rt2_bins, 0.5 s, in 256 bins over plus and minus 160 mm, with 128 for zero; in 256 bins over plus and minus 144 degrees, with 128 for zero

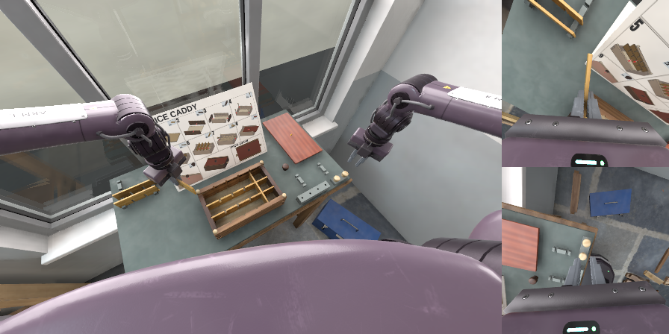R 434 -441 151, 0 0 -100, -77 -64 0, 17. L 447 191 156, 0 1 -100, 78 -63 0, 5. Base. Camera 124 -11 712, 52 -8 -85, -15 -99 0

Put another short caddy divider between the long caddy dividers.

0 128 128 128 128 128 128 215 103 21 123 128 128 115 254 128 128 128
